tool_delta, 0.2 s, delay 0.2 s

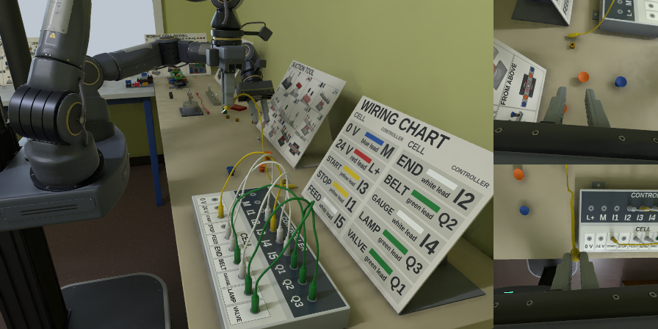R -45 213 815, -2 100 -4, 35 -3 -94, 11. L 44 344 1077, 19 77 -62, -96 0 -29, 26. Base. Camera 1267, 0 42 91, 100 0 0

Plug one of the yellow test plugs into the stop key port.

R491502470501518501489 L500500500500500500500 B500500500
